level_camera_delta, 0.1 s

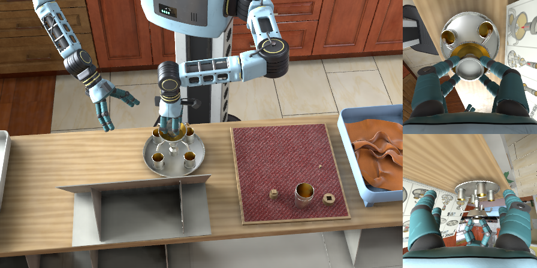R -262 1414 1216, 59 71 -40, 56 0 83, 112, tips 19 -66 131, 19 66 131, -19 66 131, -19 -66 131. L -88 1372 1136, 0 100 0, -14 0 -99, 32, tips 19 24 130, 19 -25 131, -19 -24 131, -19 24 130. Base. Camera 1525, 0 78 63, 100 0 0

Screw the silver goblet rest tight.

R500500500500500500500t500500500i500500500m500500500r500500500 L500501500500537501485t500488497i500520494m500519494r500482494 B500500500
